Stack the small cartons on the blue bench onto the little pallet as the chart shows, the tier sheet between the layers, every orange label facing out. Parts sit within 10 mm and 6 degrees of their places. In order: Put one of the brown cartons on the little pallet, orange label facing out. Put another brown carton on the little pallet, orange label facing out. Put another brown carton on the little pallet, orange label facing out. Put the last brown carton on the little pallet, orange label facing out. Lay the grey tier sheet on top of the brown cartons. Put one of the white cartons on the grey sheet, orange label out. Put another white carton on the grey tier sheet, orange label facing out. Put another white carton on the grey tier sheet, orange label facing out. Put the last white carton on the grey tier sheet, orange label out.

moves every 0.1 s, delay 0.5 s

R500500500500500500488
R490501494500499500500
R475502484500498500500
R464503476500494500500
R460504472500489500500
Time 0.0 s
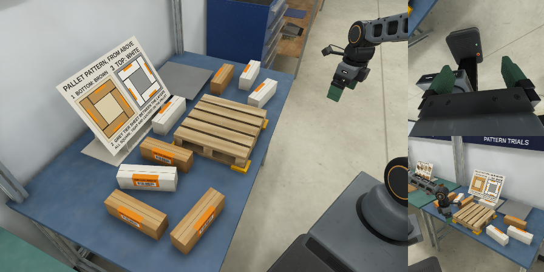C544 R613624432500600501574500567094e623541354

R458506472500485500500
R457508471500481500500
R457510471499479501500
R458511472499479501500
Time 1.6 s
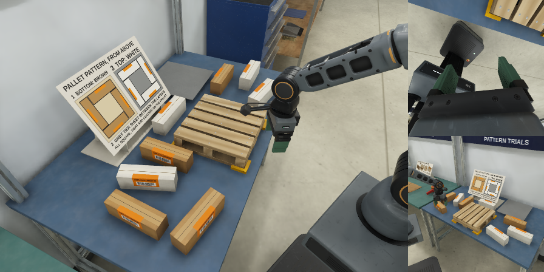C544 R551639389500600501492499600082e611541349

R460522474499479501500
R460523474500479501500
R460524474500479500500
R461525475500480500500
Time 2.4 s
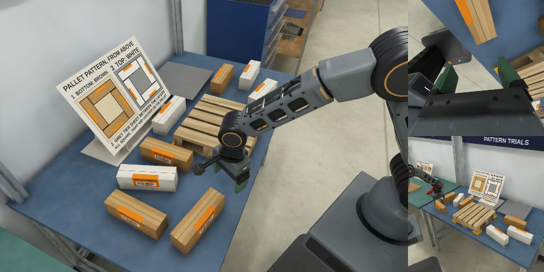C544 R516656364500600500435500576082e583552350

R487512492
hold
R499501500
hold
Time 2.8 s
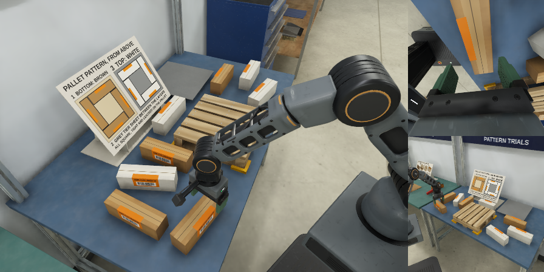C544 R503666355501600500421501561082e569563347

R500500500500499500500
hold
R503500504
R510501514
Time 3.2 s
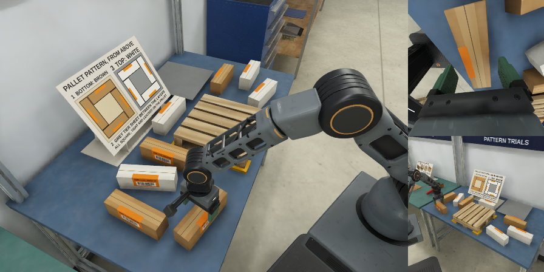C544 R497672351500600500419500559082e563569345

R517504523
R520510526
R517516522500499500500
R509523512
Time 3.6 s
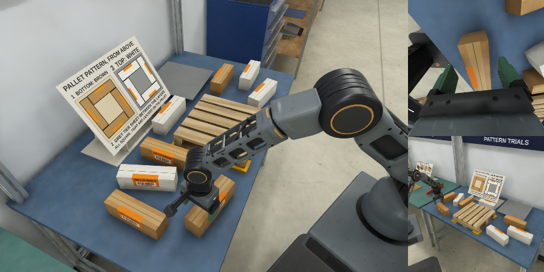C544 R497672351500600500419500558082e563569345

R503526503500500500488
R500524500
R500517500
hold
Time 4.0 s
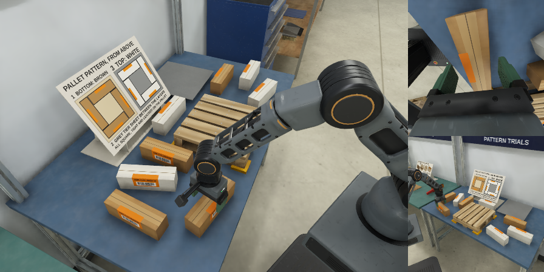C544 R504675361500600500419500558082e565567349

R500501500
R500500500500500500477
R500500500
hold
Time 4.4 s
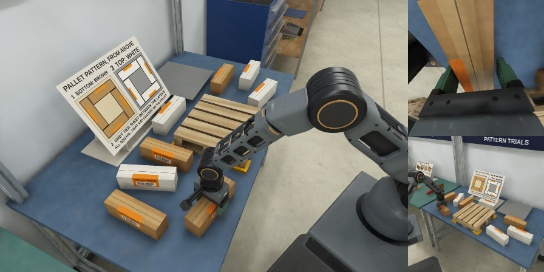C544 R505685362500600500418500558071e562572352

hold
hold
hold
R500485501
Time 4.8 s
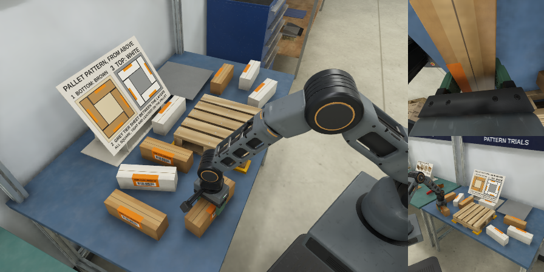C544 R505686362500600500418500558058e561573352

R502469504
R506459514500499500500
R511457525500497500500
R516463535500496500500
R520472542500496500500
R521479546500496500500
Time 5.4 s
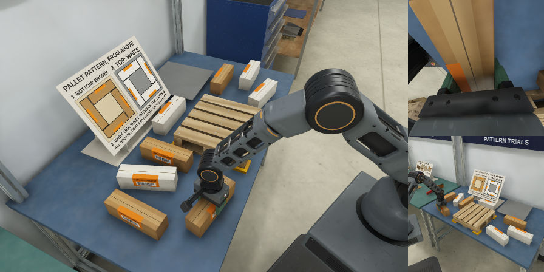C544 R506686362500600500418500558057e562572352

R522484548500496500500
R523487548500496500500
R523490549500496500500
R522492549501496499500
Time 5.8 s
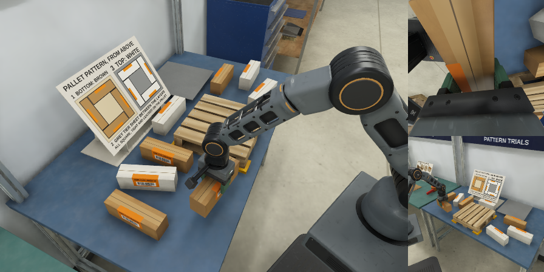C544 R510667373500600500416500555057e572562355

R522495549501496499500
R523496550500496500500
R523497550500496500500
R521499546500497500500
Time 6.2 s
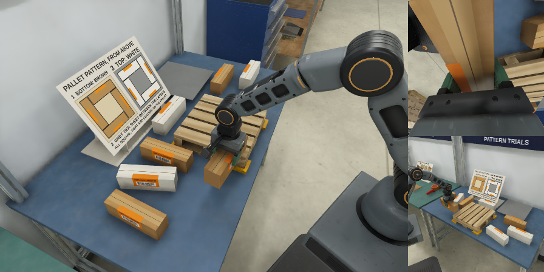C544 R519660394500600499413500549057e579558363

R518500540501497500500
R515501532
R511501524
R505500512
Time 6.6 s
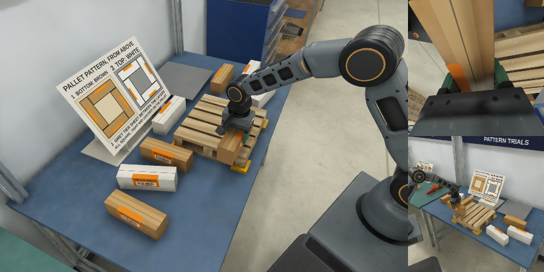C544 R528658416500600499410501544057e583560373

R502499503
R500499500
hold
R500500500
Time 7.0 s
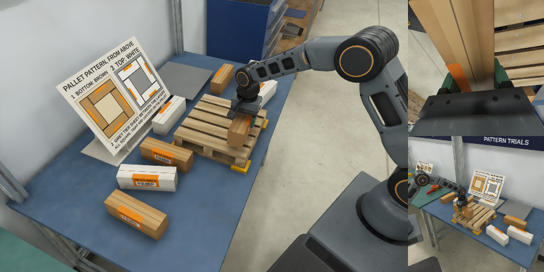C544 R536658434500600500408501540057e586564381

R500507499
R501515499
R501517500
R501515500
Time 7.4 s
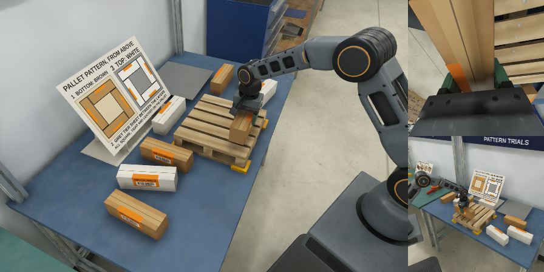C544 R538658437500600500408500540057e586565383

R500511500
R500509500500500500519
R500505500
hold
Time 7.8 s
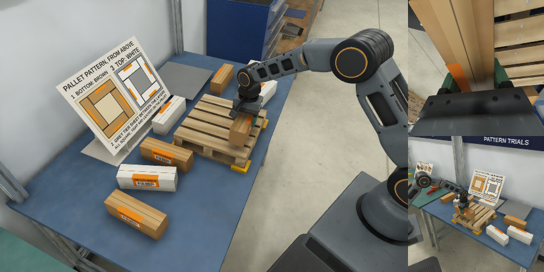C544 R538661437500600500408500540057e585566384

hold
hold
hold
hold
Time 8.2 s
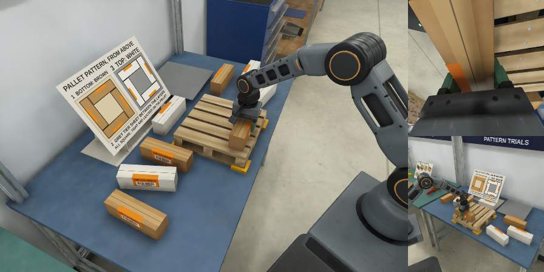C544 R538667437500600500408500540057e584569385

hold
hold
hold
R500487500
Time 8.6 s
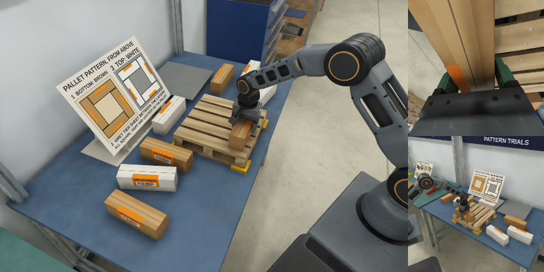C544 R538668437500600500408500540069e584569386

R500475500
R500468500
R500469500
R500474500
R500481500
R500490500
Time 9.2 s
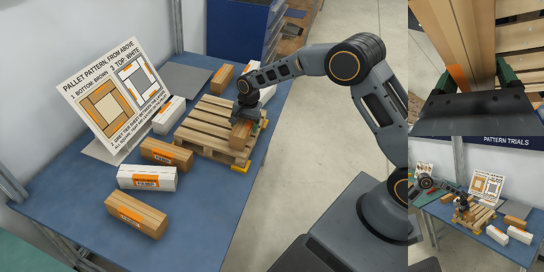C544 R538666437500600500408500540076e584568385

hold
hold
hold
B500500494
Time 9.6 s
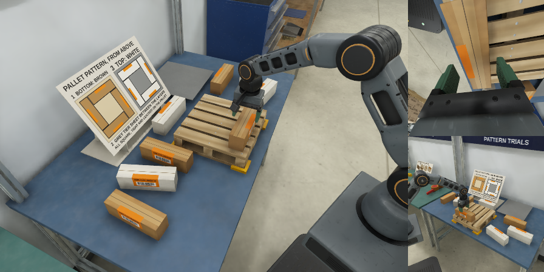C544 R538653437500600500408500540076e588563381

B500500483
B500500470
R501500501 B500500459
R501500501 B500500450
B500500441
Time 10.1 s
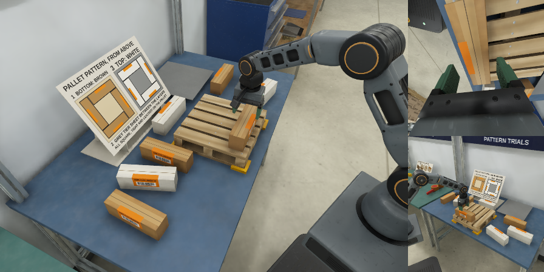C544 R538651437500600500408500540076e588562381

R501500501500501500500 B500500434
B500500429
B500500425
B500500423
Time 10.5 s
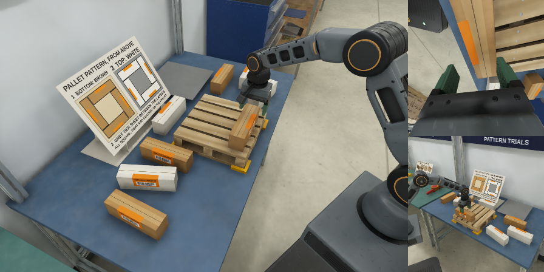C544 R547651444501600500412500547076e592562384

B500500423
B500500425
B500500428
B500500433
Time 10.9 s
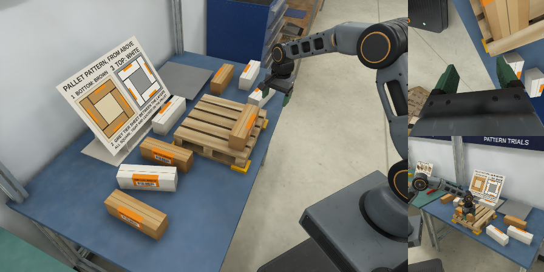C544 R571651460501600500423500564076e604562392

B500500441
B500500450
B500500460
R499500500 B500500471
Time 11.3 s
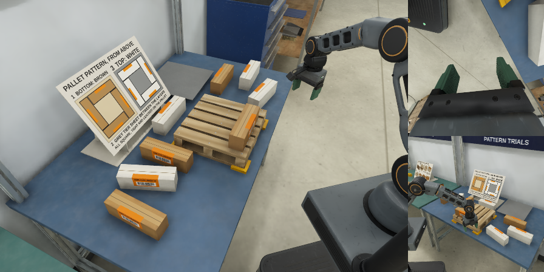C544 R604651471500600500440500580076e620562397

B500500482
R498500500 B501500494
B506500507
B515500521
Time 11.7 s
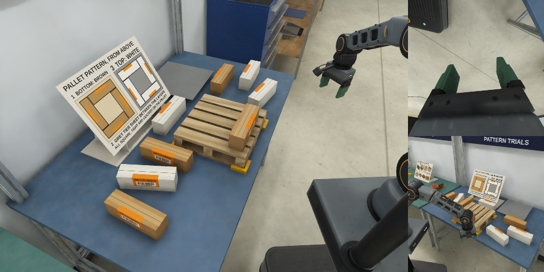C544 R630651474500600500456500590076e633562398

B526501534
R499500501500499500500 B536501545
B544502554
R499500501 B551503562
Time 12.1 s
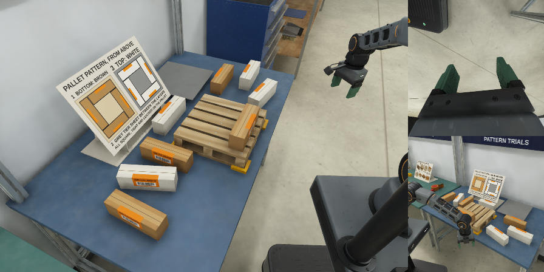C544 R639651474500600500462500592076e637562399

B557504569
R498501500 B561504572
B562504574
B562504574
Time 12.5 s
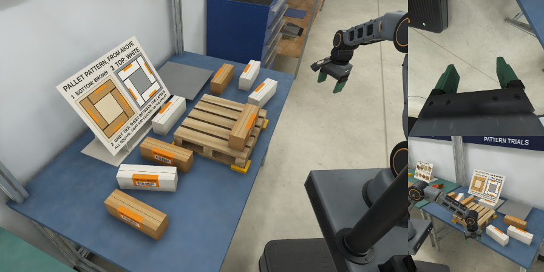C544 R625650484500600500453500588076e630562409

B561504573
B558504568
B552503562
R501499500 B545503553
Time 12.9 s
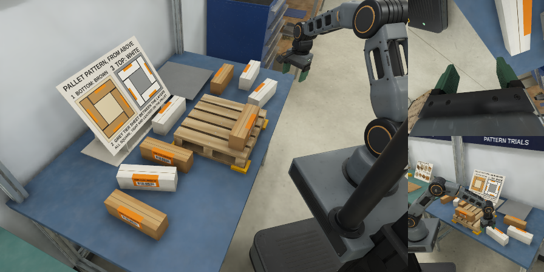C544 R591651503500600500435500576076e612562431

B536502543
B527501531
B517501518
R502500500 B507501508
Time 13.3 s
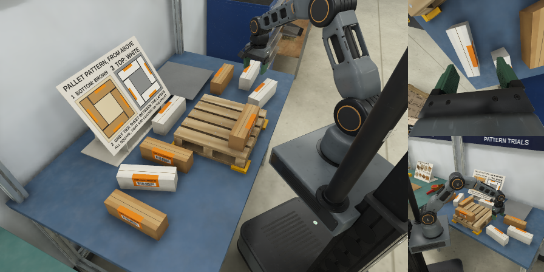C544 R551651516500600500420500560076e587562449

hold
hold
hold
hold
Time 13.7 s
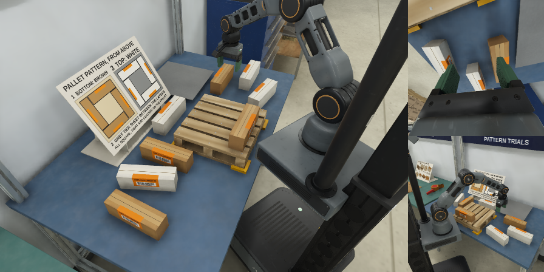C544 R525651519501600500412500548076e570562458

hold
R500503516501499499506 B500500500
R500507533503498499500
R500514541504497498500
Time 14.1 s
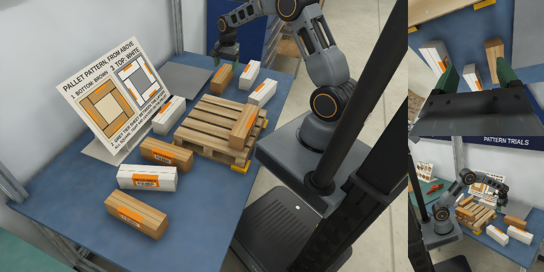C544 R523651519500600500412500547076e568562459

R500518542505497497500
R500522541506496497500
R500525540507496497500
R500525534506496498500
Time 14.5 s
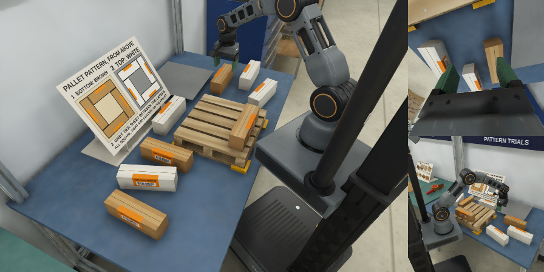C544 R522651522501600501412500547076e568563461

R500524527505497498500
R500520520
R500515514502499500500
R500508507
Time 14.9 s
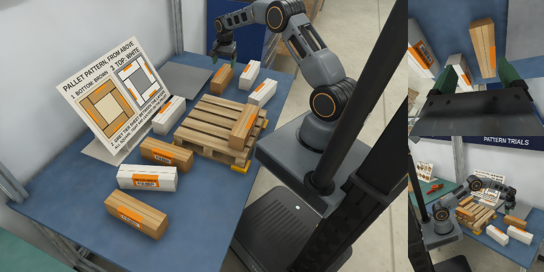C544 R522658540504600508409501542082e564577471

R500503502501500500500
hold
hold
R500511499
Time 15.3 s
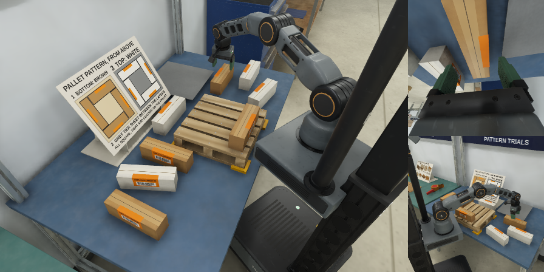C544 R522669552507599514408501538082e562591478

R501523499
R501528499
R500525500500500500488
R500521500
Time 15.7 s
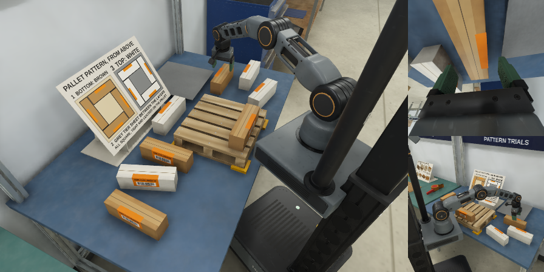C544 R522671554507599516408500538082e562594478

R500517500
R500510500
hold
hold
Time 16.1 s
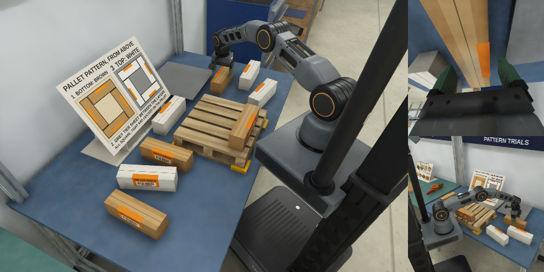C544 R522677554507599516408500538082e561598479

R500499500500500500477
hold
R500500500
hold
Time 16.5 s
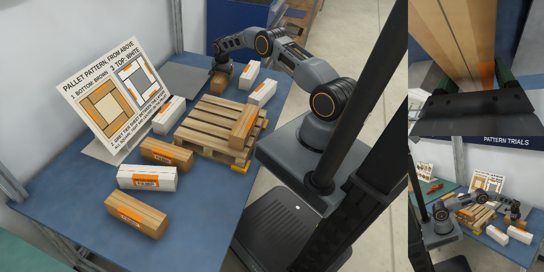C544 R522686554507599515408500538070e560603480

hold
hold
R500484499500501500500
R501468498500503500500
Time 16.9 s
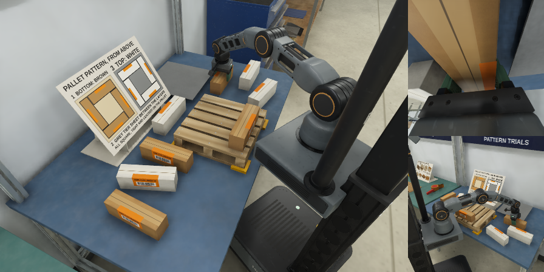C544 R522686554507599515408500538057e560603480

R501453493501510500500
R503449487500518500500
R504451478500523500500
R506458471500526500500
R507465463500527500500
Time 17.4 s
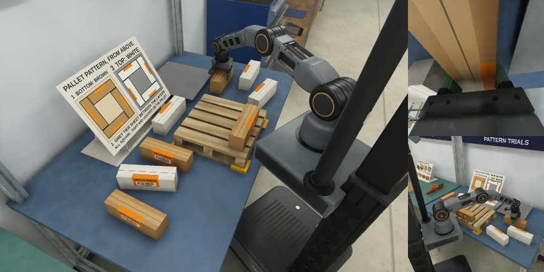C544 R522682553507599515408500539057e561601480

R507471458500528500500
R508477455499528500500
R509482453499528500500
R509486451499528499500
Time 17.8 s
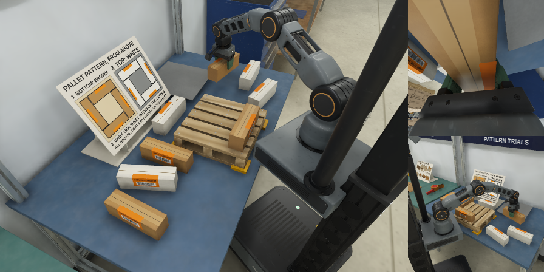C544 R524662546511599514423500563057e562585475

R509488450500527499500
R508491449500527500500
R508494449499528500500
R509496449499528500500
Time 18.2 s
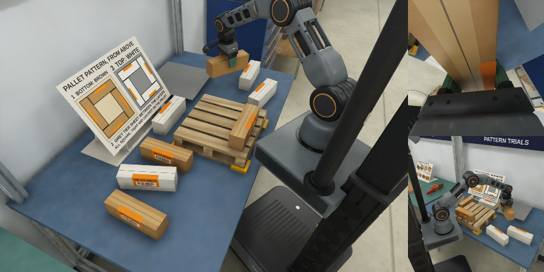C544 R527652530514599509451499587057e566567464

R508497450500527500500
R508498451500523500500
R507500454499519500500
R507501463499512500500
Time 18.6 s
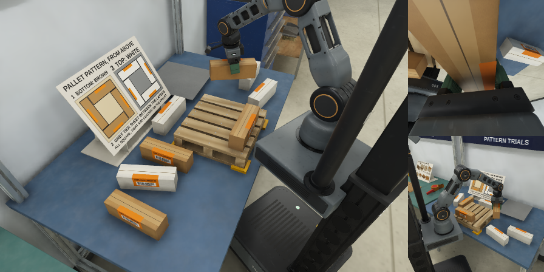C544 R532647506517599502495499600057e571555452

R505501474499505500500
R502500486
R500499496500501500500
R500499500
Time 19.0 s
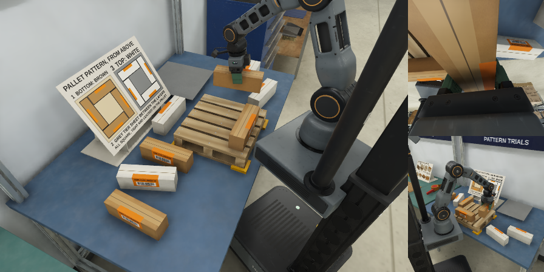C544 R536646485516599495532499595057e576548440

hold
R500501499
R501508498
R502517497500501500500
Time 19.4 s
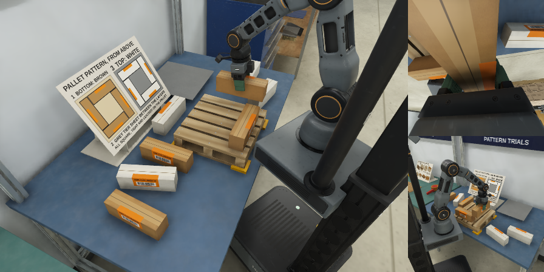C544 R538647476516599493539500592057e580545434

R502523498
R500525499500501500500
R499524499
R498521499
R498517499
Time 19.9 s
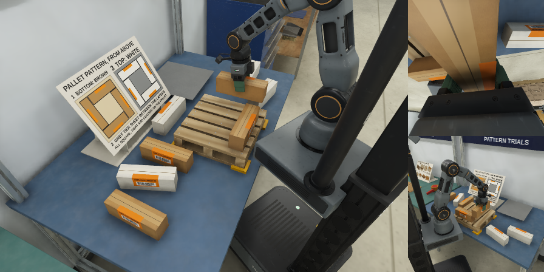C544 R538648475515599494540500592057e579545435

R498514499
R498511499
R499509499500500500519
R499504500
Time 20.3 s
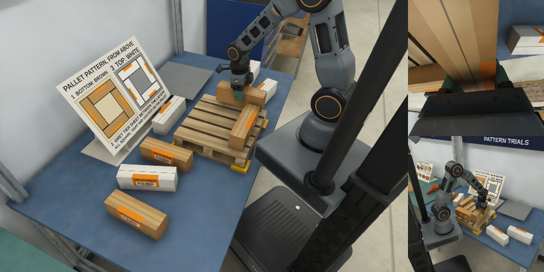C544 R538659474516599493541500591057e574548439

hold
hold
hold
R501500500
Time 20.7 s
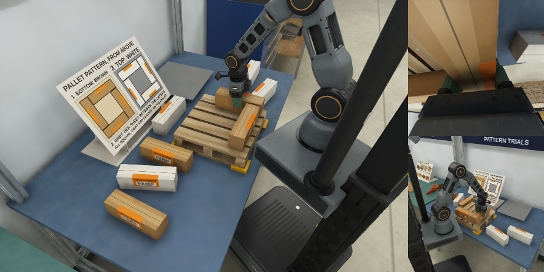C544 R537667474516599493541500591057e570551443

hold
hold
R500481500
R497463498
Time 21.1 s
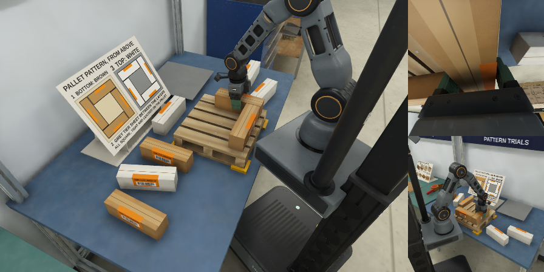C544 R537668474515599493541500591073e569552443

R485461489
R471471479500500501506
R462484472501500502500
R458494469501499503500
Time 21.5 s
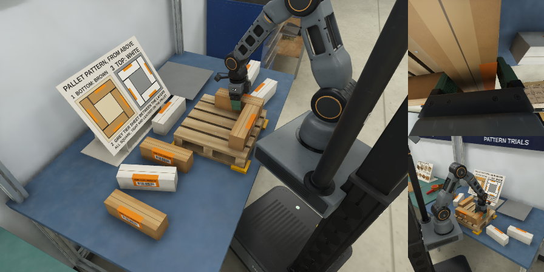C544 R537668474515599493541500591076e569552443

R456501468501499503500
R456505468501500503500
R456507468501500503500
R456509468501499503500
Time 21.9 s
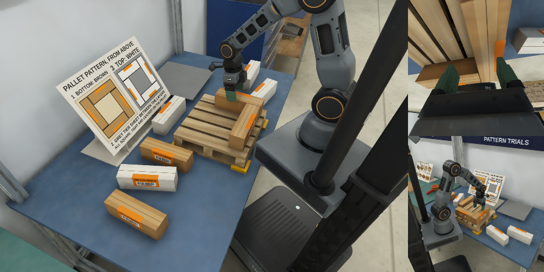C544 R528652467514599494541500591076e574547435

R456512468501499503500
R457513468501499504500
R457514468501499504500
R457515469501499503500
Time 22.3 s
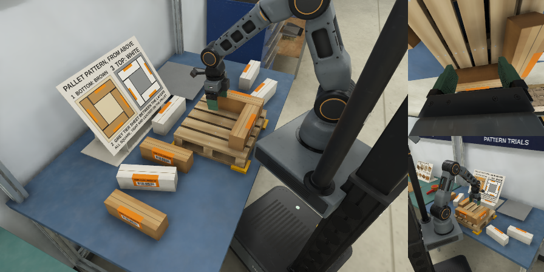C544 R510653453510599496541499591082e567549430

R458517469501500503500
R459519470501500504500
R462519472
R466518475500499502500
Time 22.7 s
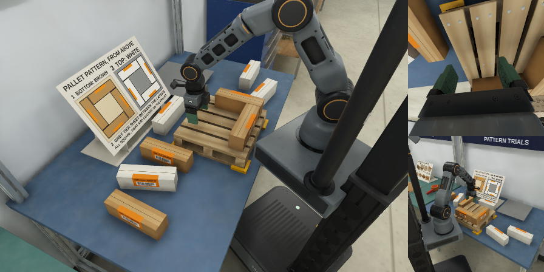C544 R491657438506600498539499592082e556555426

R473516480
R481513486
R490508493500500501500
R497503498
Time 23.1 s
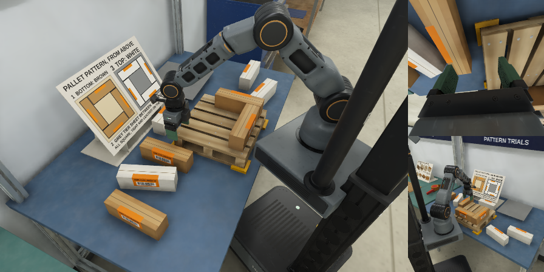C544 R474665425502600500539499592082e544565420

hold
hold
R500512499
R500523499
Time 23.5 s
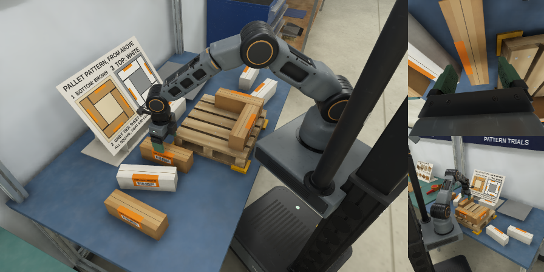C544 R464670417501600500538499592082e535575416

R500528499
R500525500500500501488
R500521500
R500517500500500500500
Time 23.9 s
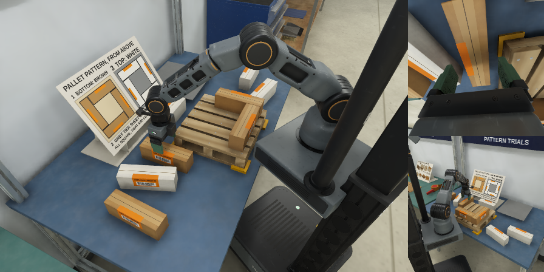C544 R463671416500600500538500592082e535576416

R500510500
hold
hold
R501499500500500500477
